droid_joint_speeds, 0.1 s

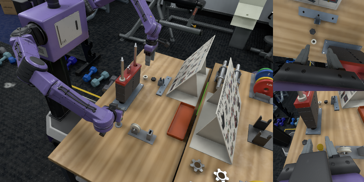R joints 101 40 43 57 26 -93 -86, 582 -238 871, -15 81 -57, 98 18 0, 42. L joints 125 20 40 82 -27 -76 -121, 576 155 916, 1 0 -100, 0 -100 0, 54. Torso joints 689. Base. Camera 923 -804 1631, -29 66 -69, 90 44 5

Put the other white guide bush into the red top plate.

[-0.01, -0.01, 0.00, -0.01, 0.01, -0.01, 0.00, 0.56, -0.06, -0.18, 0.04, -0.08, 0.04, 0.03, 0.09, 0.43, 0.000, 0.000, 0.000, 0.00]
